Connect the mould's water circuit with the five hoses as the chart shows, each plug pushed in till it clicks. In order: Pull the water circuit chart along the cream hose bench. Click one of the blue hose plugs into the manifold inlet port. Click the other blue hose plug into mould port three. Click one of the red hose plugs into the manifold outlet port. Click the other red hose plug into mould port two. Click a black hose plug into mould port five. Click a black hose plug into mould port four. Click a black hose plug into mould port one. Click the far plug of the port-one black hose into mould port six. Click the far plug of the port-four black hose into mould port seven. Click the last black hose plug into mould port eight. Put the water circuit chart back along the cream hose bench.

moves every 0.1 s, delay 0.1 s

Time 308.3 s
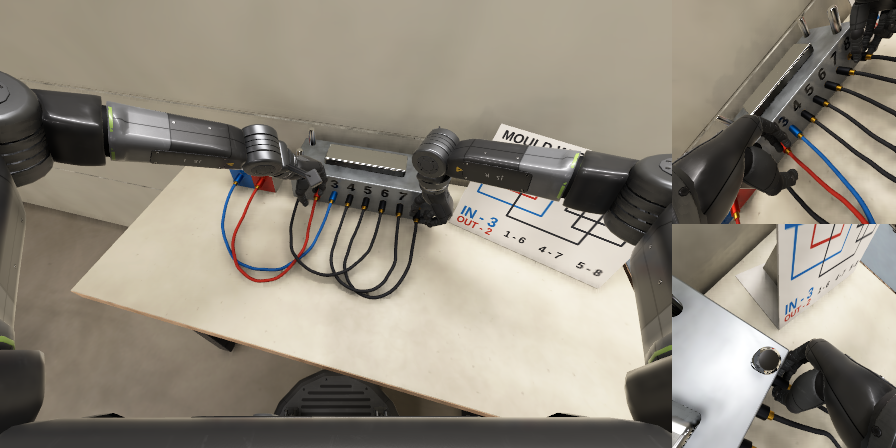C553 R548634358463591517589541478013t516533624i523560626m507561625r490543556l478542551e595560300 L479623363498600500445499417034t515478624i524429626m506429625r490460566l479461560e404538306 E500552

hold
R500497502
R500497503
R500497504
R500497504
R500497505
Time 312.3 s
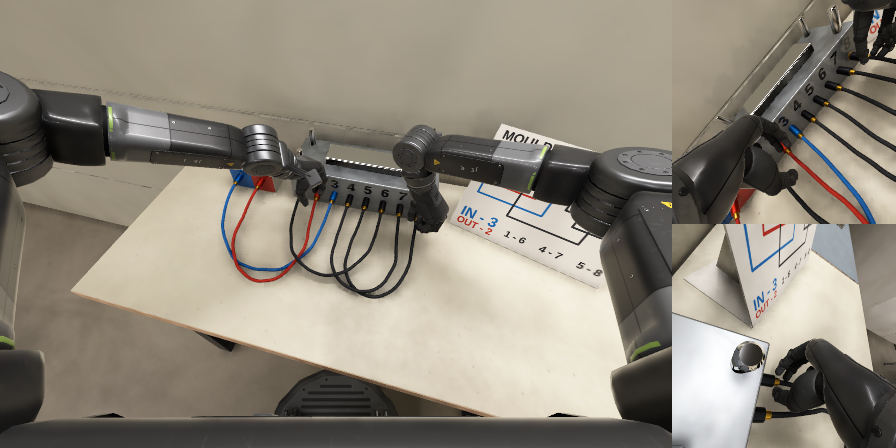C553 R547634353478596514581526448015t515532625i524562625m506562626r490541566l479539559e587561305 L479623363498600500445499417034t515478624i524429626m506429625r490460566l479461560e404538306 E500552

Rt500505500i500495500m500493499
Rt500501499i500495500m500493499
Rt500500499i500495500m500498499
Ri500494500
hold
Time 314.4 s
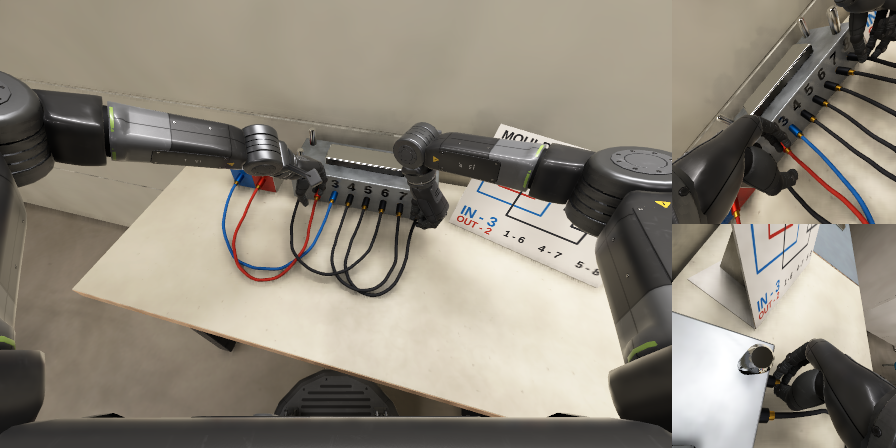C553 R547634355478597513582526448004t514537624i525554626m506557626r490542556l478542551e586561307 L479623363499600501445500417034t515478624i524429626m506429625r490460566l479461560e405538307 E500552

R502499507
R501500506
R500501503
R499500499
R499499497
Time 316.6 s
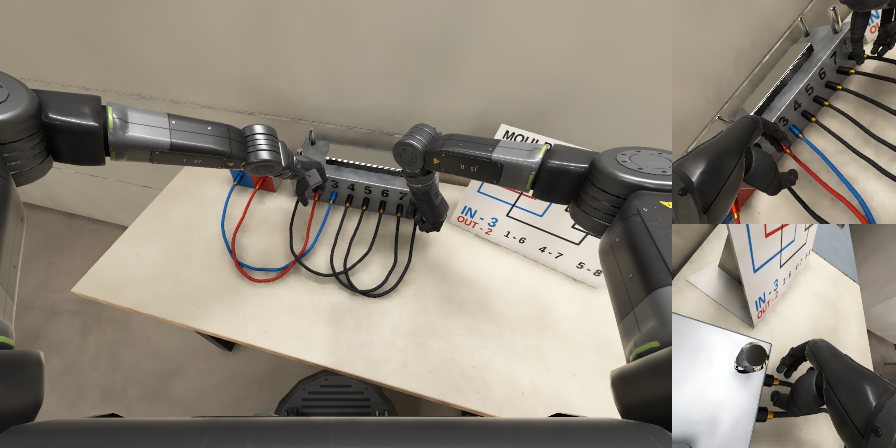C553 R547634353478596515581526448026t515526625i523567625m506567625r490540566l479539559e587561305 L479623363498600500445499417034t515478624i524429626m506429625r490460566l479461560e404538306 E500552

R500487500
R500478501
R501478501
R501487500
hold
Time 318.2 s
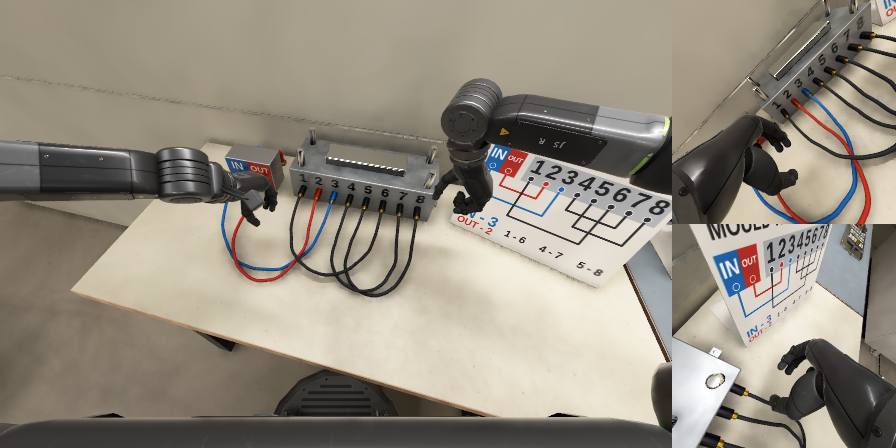C553 R558607346469594516590534473040t515520625i524574625m507574625r490540566l479539559e606547292 L450616341499600501462500408034t515478624i524429626m506429625r490460566l479461560e375538283 E500552

R531471491505481503500t500495500i500504500m500504500 L451498466499491501500e466517442
R532472496505482504500i500503500 L450502467499490500500e471526437
R534474500506482504500 L449505467499490500500
R536477503506481503500 L449506467499491501500
R537476506506481503500 L450504468500491501500
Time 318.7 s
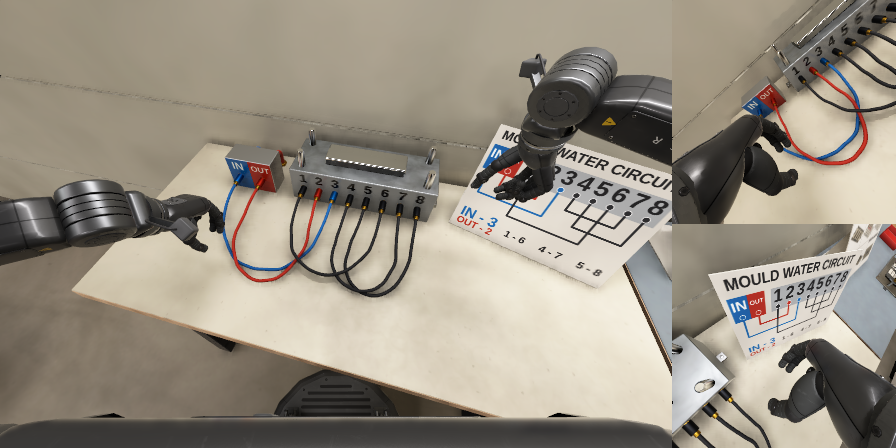C553 R573593343458590513591541507049t515515625i524579625m507579625r490540566l479539559e620544274 L425616325499600500478500402034t515478624i524429626m506429625r490460566l479461560e359548252 E500552

R538477507506481503500 L451506469500491501500
R537476508506481504500 L459506474499492500500
R537476509506482503500 L468504481499494500500
R538477510505482503500 L480502490
R538478510505481503500 L491501496
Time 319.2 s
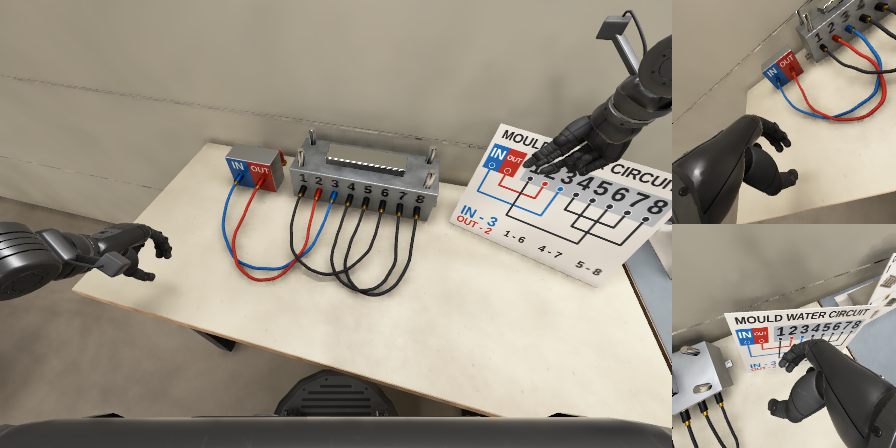C553 R591580347450586507580544540050t515514625i524579625m507579625r490540566l479539559e627545261 L403618311499600500492500400034t515478624i524429626m506429625r490460566l479461560e357557222 E500552

R538482512505482503500 L498500500
R538486514506484503500 L499500501500499500500
R540493518505486503500e497495508
R541499520504487502500
R541503523504489502500
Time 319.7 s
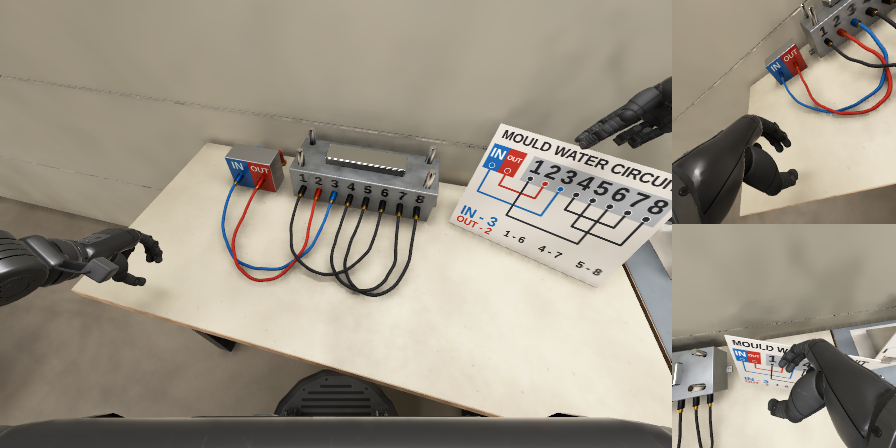C553 R610572353444583498562544565050t515514625i524579625m507579625r490540566l479539559e627545260 L400619310499600500494499400034t515478624i524429626m506429625r490460566l479461560e358558218 E500552

R540506523503490502500
R534507521503491501500
R526509516502493500500
R515509509502496500500 L500499500
R507507504
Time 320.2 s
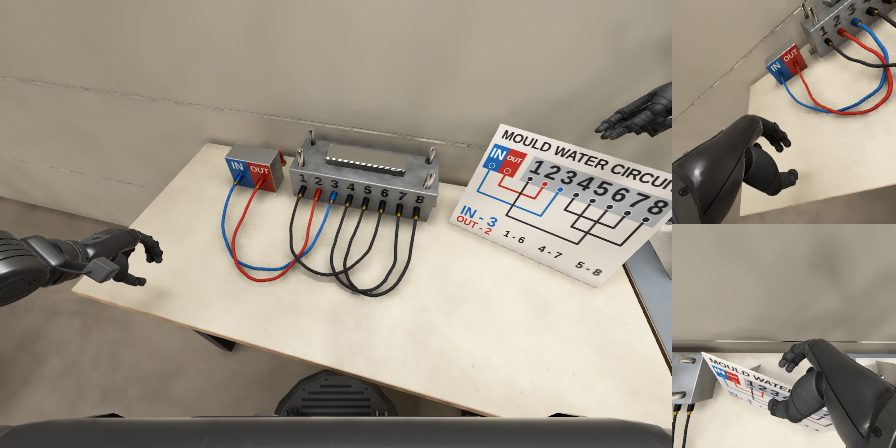C553 R629575362442581492548542577050t515514625i524579625m507579625r490540566l479539559e620543273 L400619310499600499494499400034t515478624i524429626m506429625r490460566l479461560e357558218 E500552

hold
hold
hold
R500500500
hold
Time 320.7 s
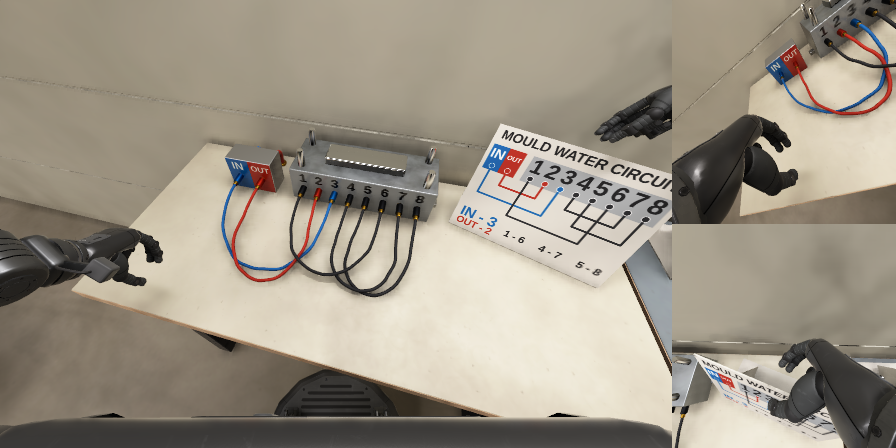C553 R631577363442581493547541578050t515514625i524579625m507579625r490540566l479539559e620544275 L400619310499600499494499400034t515478624i524429626m506429625r490460566l479461560e358558219 E500552

hold
hold
L500500501
R499500501
hold
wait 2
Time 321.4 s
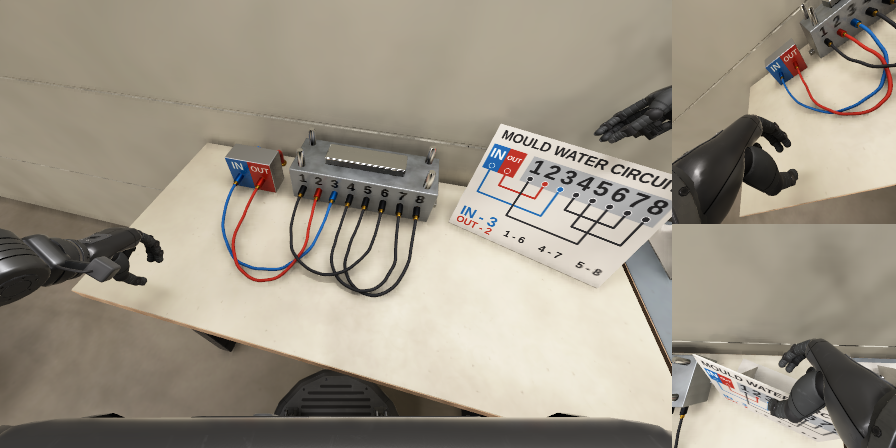C553 R631578364442581493547541578050t515514625i524579625m507579625r490540566l479539559e619544276 L400619310499600499494499400034t515478624i524429626m506429625r490460566l479461560e357558219 E500552

hold
Rt500497500i500504501m500502500r500500501
Rt500489501i499512502m499509501r500498512l500499504
Rt500480500i498521500m498518501r498512540l500501526
Rt501478498i498520498m498523500r495544553l497524546
Rt501484497i498514497m498518499r496567540l493560539
Rm499510499r500549517l490563517
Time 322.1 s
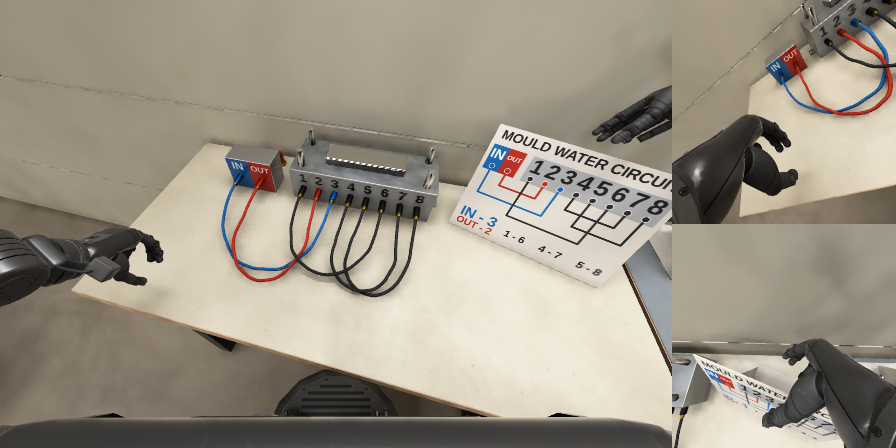C553 R631578364442581493547541578092t515493624i522602625m505600626r487564616l478548598e619544276 L400619310499600499494499400034t515478624i524429626m506429625r490460566l479461560e358558219 E500552

Rr501526501l496542497
Rt500499500r501510498l500513495
Rl501505497
hold
hold
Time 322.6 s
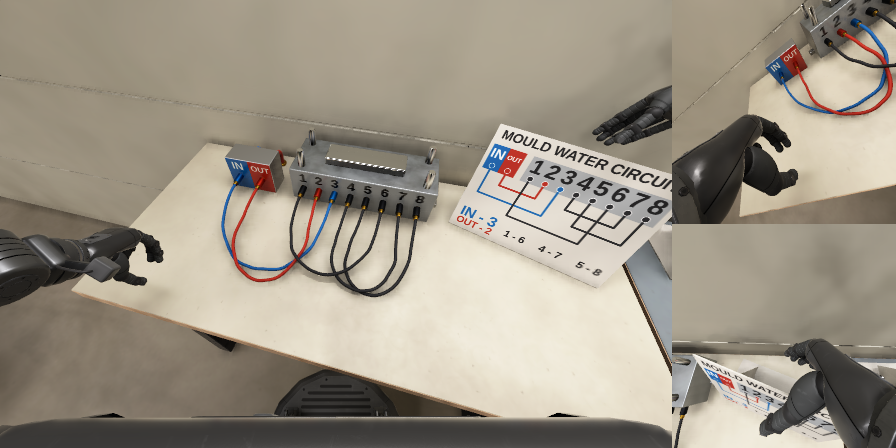C553 R631578364442581493547541578096t515488623i521606624m504606625r487606622l472602604e619544276 L400619310499600499494499400034t515478624i524429626m506429625r490460566l479461560e357558219 E500552

R499501499t500509501i500493501m500497500r500497500l500496502
R498504498t500512501i500488501m500492500r500492500l500493504
R498506497500501500500t500514501i500486501m500488500r500488500l500490505
R497507498t500508500i500489500m500488500r500488500l500495502
R497508498499501500500t500507500i500489500m500488500r500488500l500492502
R496508497499501500500t500508500i500494500m500488500r500488500l500490501
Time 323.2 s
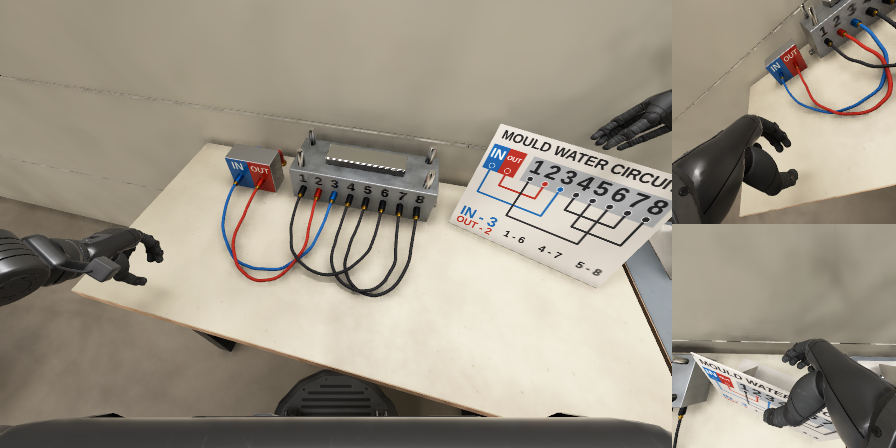C553 R630580363442581493548541578075t515502624i521590625m504594625r487595622l472593608e621545273 L400619310499600499494499400034t515478624i524429626m506429625r490460566l479461560e357558219 E500552

R497508497t500512500i500492500m500488500r500488500l500492501 L499500500
R497508497500501500500t500513500i500493500m500488500r500488500l500492500
R496510497500501500500t500512500i500489500m500488500r500489500l500494500
R495511497t500510500i500488500m500494500r500494500l500493500
R493512497t500509500i500490500m500495500r500495500l500494500
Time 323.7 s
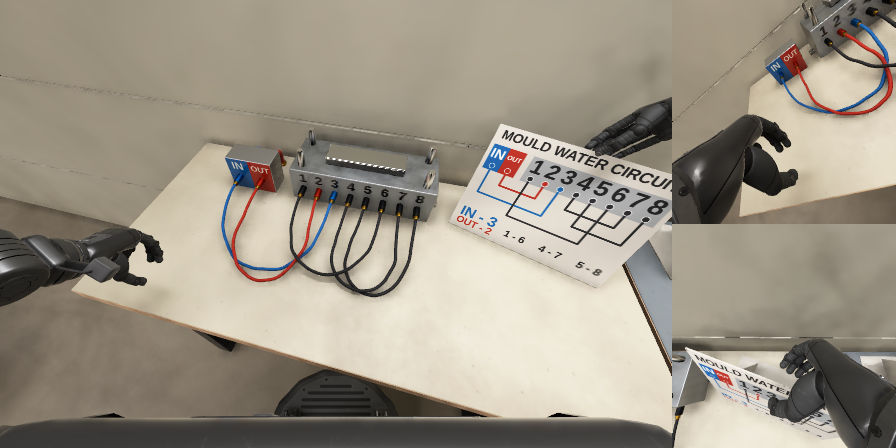C553 R628585361442581493549542576044t515517624i521577625m504576625r487576622l472580609e623547270 L400619310499600499494499400034t515478624i524429626m506429625r490460566l479461560e358558219 E500552

R493513497t500504500m500495500r500495500l500494500
R495509498t500502500i500497500m500495500r500495500l500494500
R496505499i500499500m500498500r500495500l500495500
Rt500509498i500494499m500498499
Rt500501500i500499500m500498500
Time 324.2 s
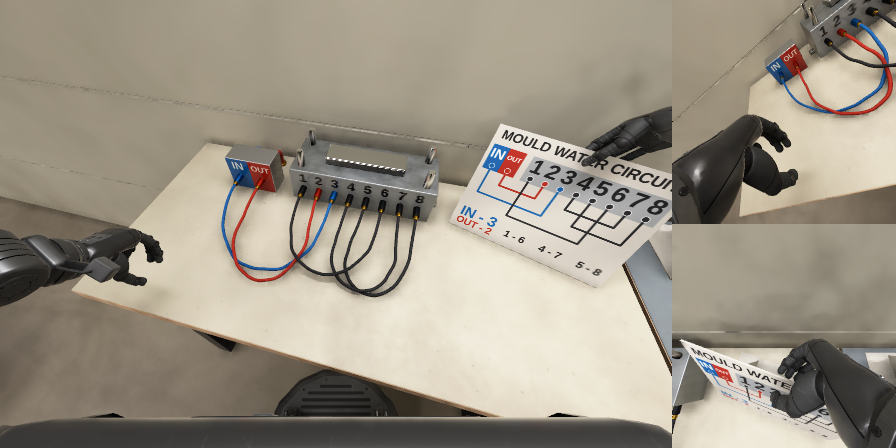C553 R626590360442581493549542576028t515525624i521567625m504568625r487568622l472571609e624549267 L400619310499600499494499400034t515478624i524429626m506429625r490460566l479461560e357558219 E500552

Rt500505499i500497499m500498499
Rt501513497i500493498m500495499r500494500l501493500
Rt500502500i500496500m500496500r500495500l501495500
Rt499500501r500495500l500495500
Rt499497502i500500501m500497501r500495500l500495500
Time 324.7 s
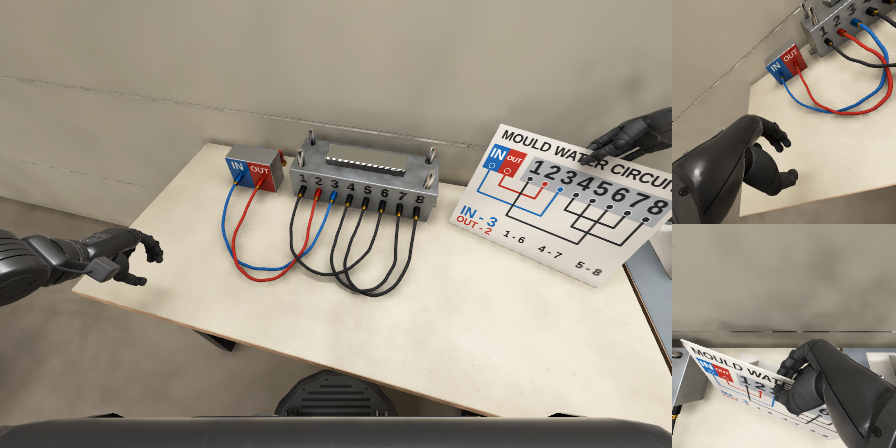C553 R626590360442581493549542576010t516536622i521560624m504563624r487563622l473564609e624550267 L400619310499600499494499400034t515478624i524429626m506429625r490460566l479461560e358558219 E500552

Ri500497500m500496500r500495500
Rt500503500i500496500m500495500r500495500l500495500
Rt500504500m500495500r500495500l500495500
Ri500496500m500495500r500495500l500495500
Rt500503500i500496500m500495500r500495500l500495500
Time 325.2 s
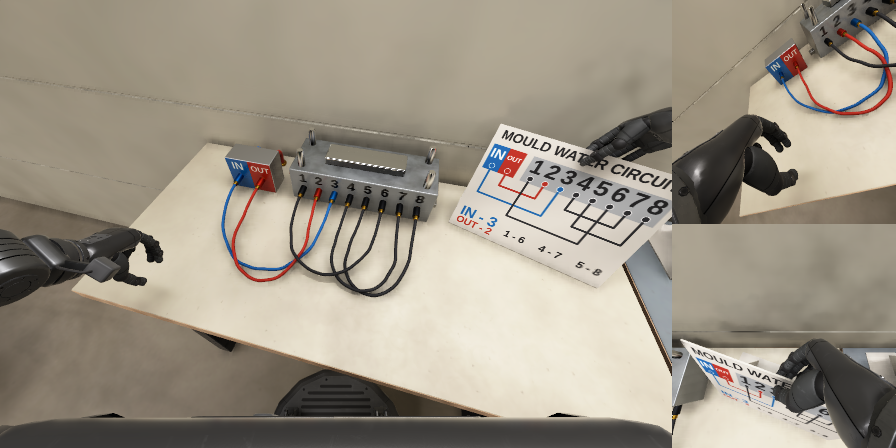C553 R626590360442581493549542576007t515535624i521557625m504558625r487556622l472558609e624549267 L400619310499600499494499400034t515478624i524429626m506429625r490460566l479461560e358558219 E500552

Rt500503500i500496500m500495500
Rt500504500i500496500m500496500r500499500
Rt501510496i500496498m500498498r501497499l501498500
Rt503525488i499488494m500495496r501495498
Rt505538478i499481490m501490494r501493497
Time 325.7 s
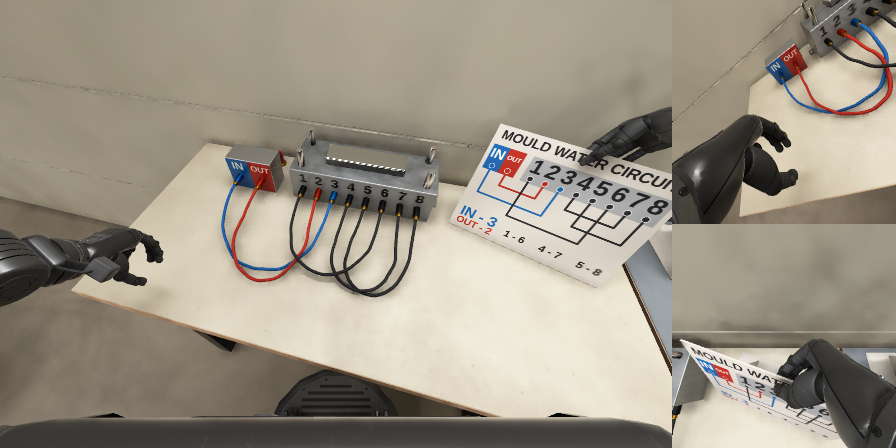C553 R626590360442581493549542576000t515538624i521552625m504553625r488552622l472552609e624549267 L400619310499600499494499400034t515478624i524429626m506429625r490460566l479461560e357558219 E500552

Ri499481490l501498499
Ri499480490m501489495r501493497
hold
Rt505536479r501493497
hold
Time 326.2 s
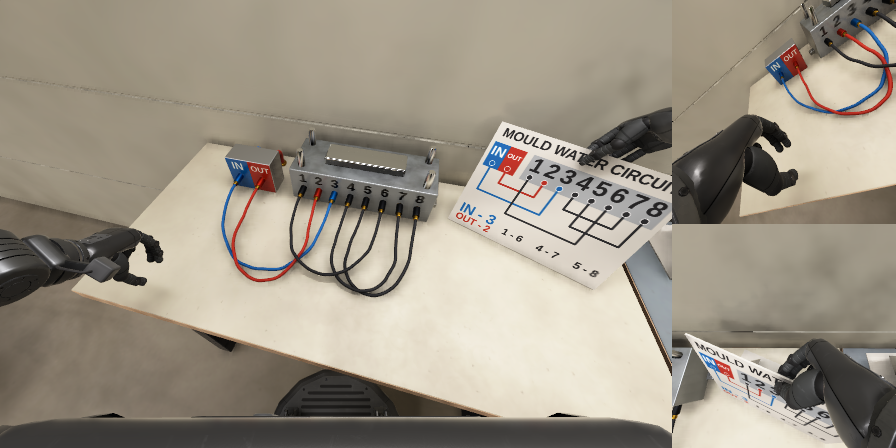C553 R626590360442581494549541577000t516540623i522552625m506552625r487551622l473551609e624550267 L400619310499600499494499400034t515478624i524429626m506429625r490460566l479461560e357558219 E500552

hold
R500498501
R500496500
R499491499
R499486496
R498482494
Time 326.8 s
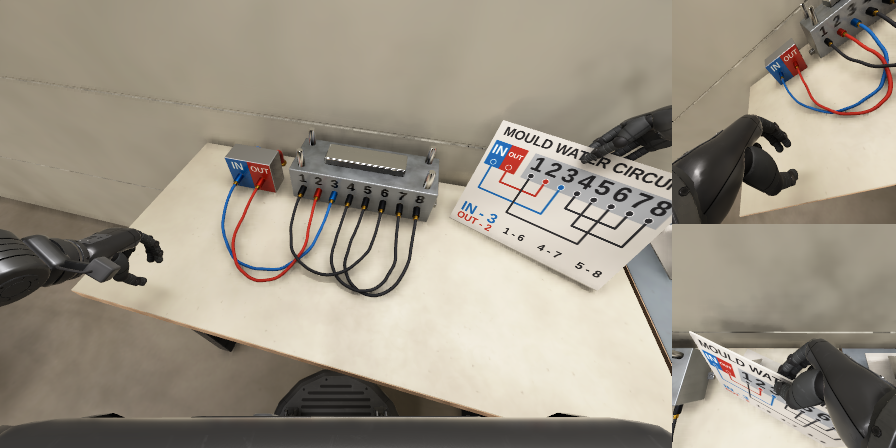C553 R626588360442581494549541576000t516540623i522552625m506551625r487550622l473550608e624549267 L400619310499600499494499400034t515478624i524429626m506429625r490460566l479461560e357558219 E500552

R497480492
R497480492
R497484494
R499490497
hold
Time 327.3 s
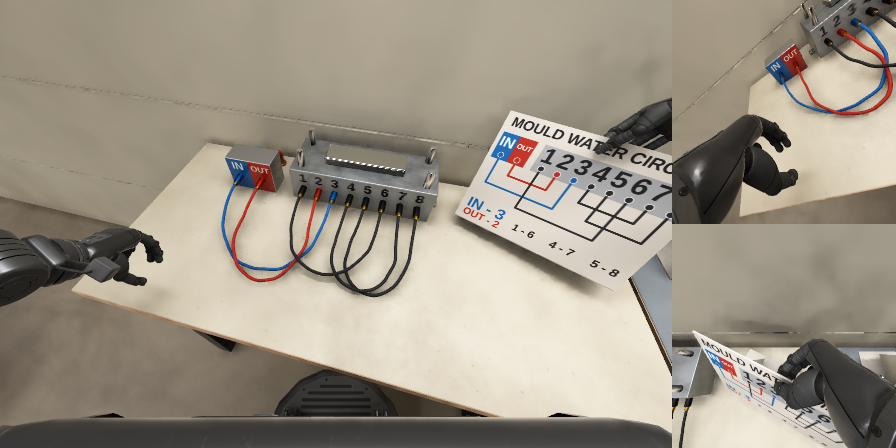C553 R625580357442581494550541576000t516540623i522552625m506551625r487549621l473550608e625547264 L400619310499600499494499400034t515478624i524429626m506429625r490460566l479461560e357558219 E500552

hold
hold
R497498494
R495497487500499500500
R492494476501497500500
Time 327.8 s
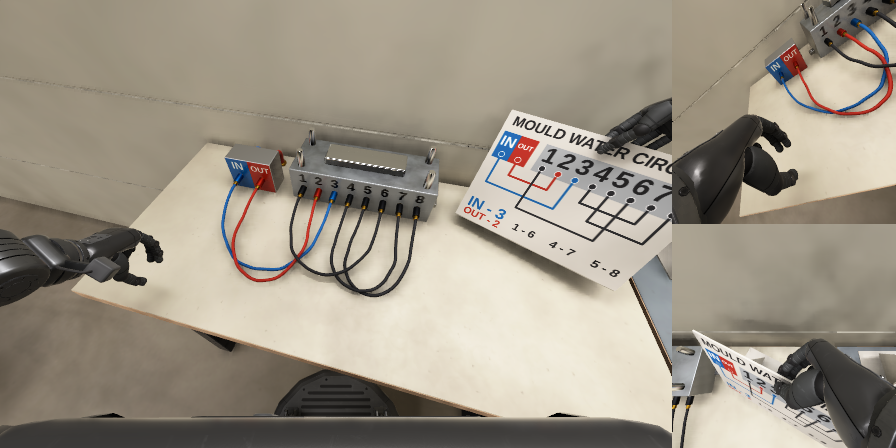C553 R624580355442581493549541576000t516540623i522552625m506551625r487549621l473550608e626547263 L400619310499600499494499400034t515478624i524429626m506429625r490460566l479461560e357558219 E500552

R490492468502495500500i498479489r502494497
R489491462502495500500
R488492460502495501500
R485491461502494501500r500496498
R481491463502494500500
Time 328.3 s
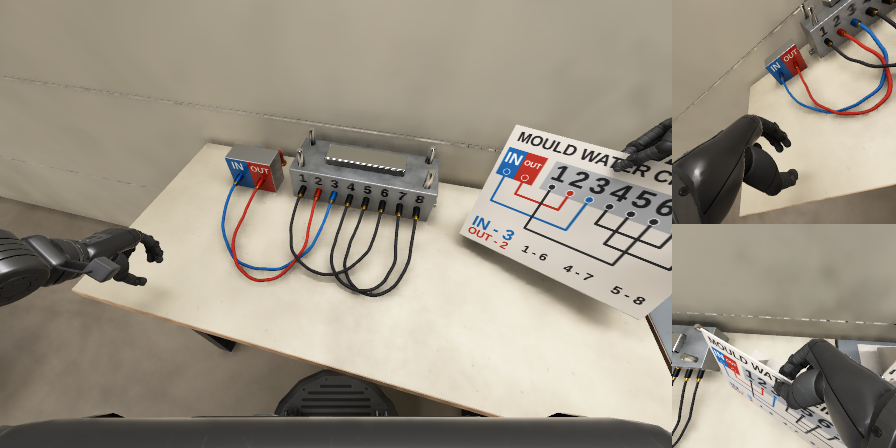C553 R619577338443582492543538582000t516540623i520553625m506551624r488547621l473550608e630549247 L400619310499600499494499400034t515478624i524429626m506429625r490460566l479461560e357558219 E500552

R474492467502494500500
R466494471502495500500
R458495475502495500500
R454496477501495499500
R452496479501495499500t503536479i500478488
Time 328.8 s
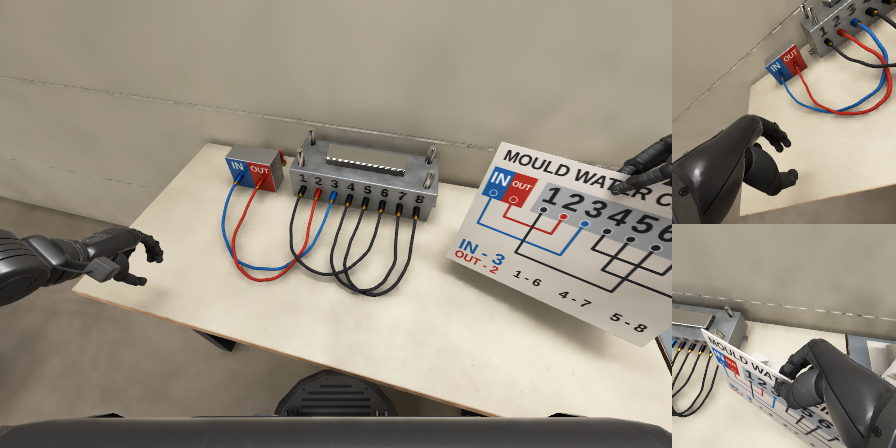C553 R603574322444583491536534587000t516540623i520553625m506551624r487548621l473550608e631551231 L400619310499600500494499400034t515478624i524429626m506429625r490460566l479461560e357558219 E500552

R452496480502495499500e500504491
R451496484502495500500e501503499
R450496489501495500500 L500500501
R447497498501495500500
R445499506501496500500
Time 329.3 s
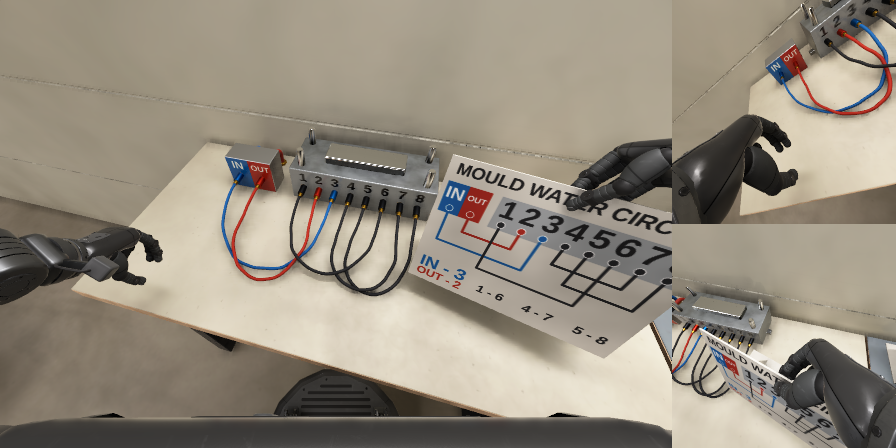C553 R578572313447584489529530591000t516540623i520553625m506551624r487548621l473550608e631551228 L400618310499600500494500400034t515478624i524429626m506429625r490460566l479461560e358558219 E500552

R443499511501496500500
R443499513e495489548
R443499513501497500500e492486551
R444499513501496500500e488484553
R444499513501496500500
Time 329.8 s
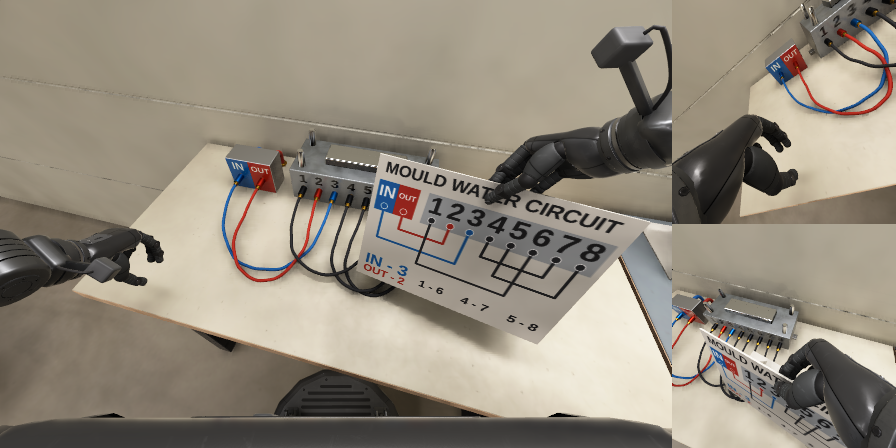C553 R550573318448585488524528593000t516540623i520553625m506551624r487548621l473550608e630547249 L400619310499600500494499400034t515478624i524429626m506429625r490460566l479461560e358558219 E500552

R443498513501497501500
R444498512501497501500
R444498512501497500500
R445498512501497500500
R444498512501497500500e460487548
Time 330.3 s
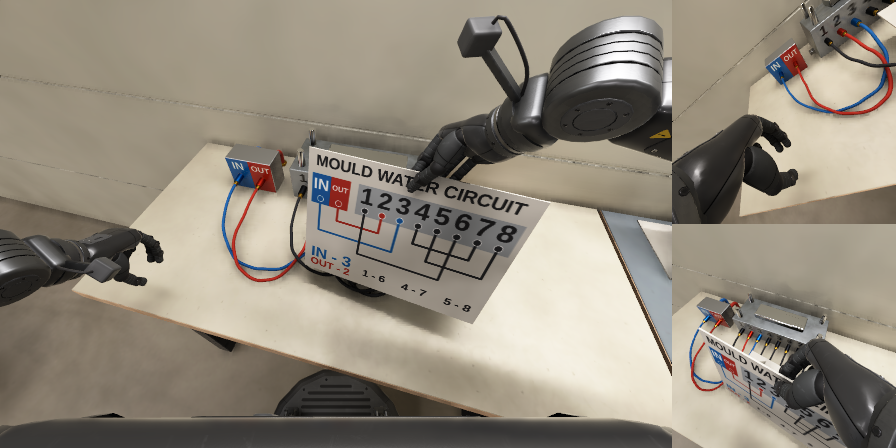C553 R521572324449585486518527595000t516540623i520553625m506551624r487548621l473550608e618541278 L400619310499600499494499400034t515478624i524429626m506429625r490460566l479461560e358558219 E500552

R445499512501497501500e457486542
R445499512501497501500
R448499513501497500500
R451499513501497500500
R455499514
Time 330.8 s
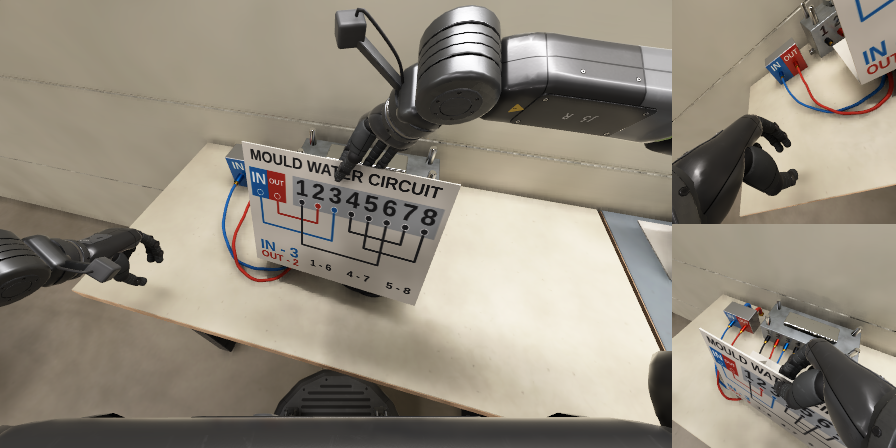C553 R493572330450585484513525596000t516540623i520553625m506551624r487548621l473550608e596535299 L401619310499600499494499400034t515478624i524429626m506429625r490460566l479461560e358558219 E500552

R457500514501498501500t502536479r501498499
R457501515
R456501515501498500500
R456500515
R456500515501498500500
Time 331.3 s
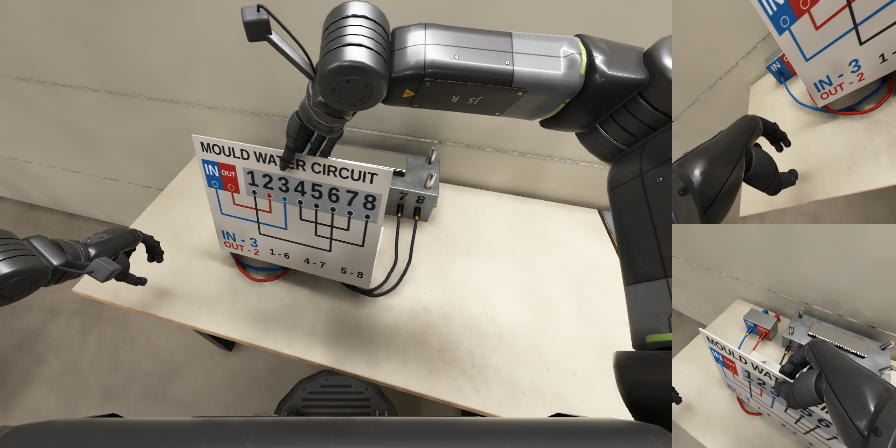C553 R470573338451585483509524597000t516540623i520553625m506551624r488548621l473550608e574535310 L401619310499600499494499400034t515478624i524429626m506429625r490460566l479461560e358558219 E500552

R456500515
R457501515501499501500
R460501514501499501500
R466502513501499500500
R475504512
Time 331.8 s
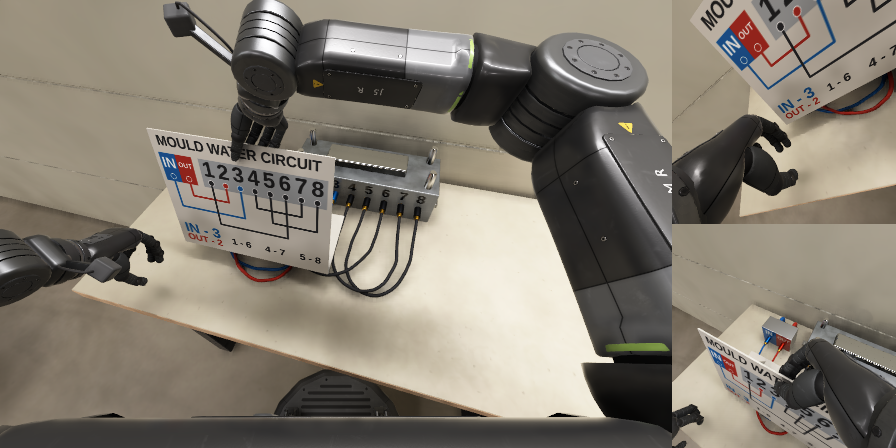C553 R448574345451585483507524597000t516540623i520553625m506551624r488548621l473550608e552535313 L401619310499600499494499400034t515478624i524429626m506429625r490460566l479461560e359558219 E500552

R483506510
R491506507501500501500
R496504504
R500501502
hold
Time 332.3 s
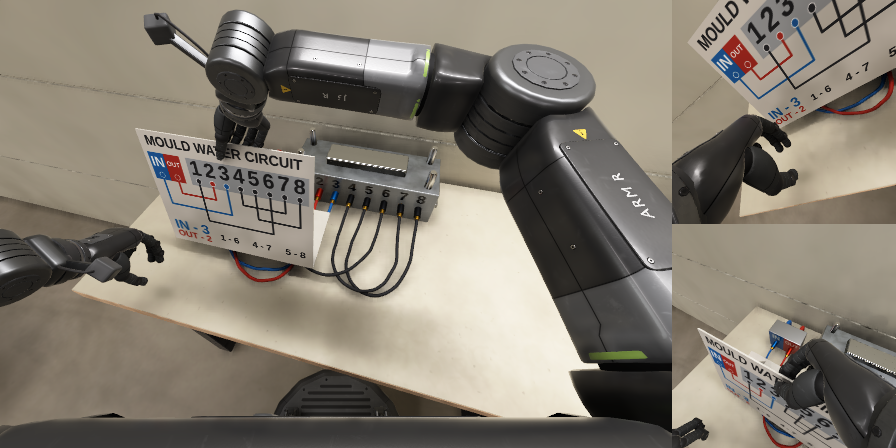C553 R441578349451586483506523597000t516540623i520553625m506551624r488548621l473550608e542538313 L401619310499600499494499400034t515478624i524429626m506429625r490460566l479461560e359558219 E500552

hold
hold
hold
hold
R503498499t501536479i499477487m499491494r500499500
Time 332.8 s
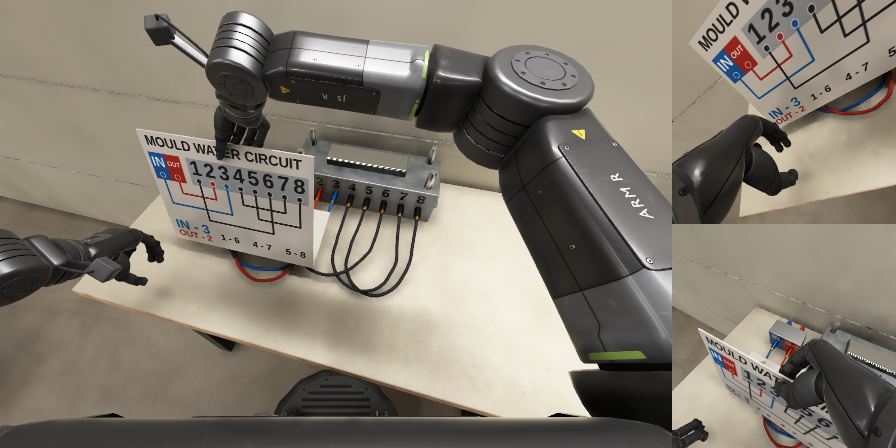C553 R441578349451586483506523597000t516540623i520553625m506551624r488548621l473550608e542538313 L401619310499600499494499400034t515478624i524429626m506429625r490460566l479461560e359558219 E500552

hold
hold
Ri498478488m501493496r501496498
R501498499
hold
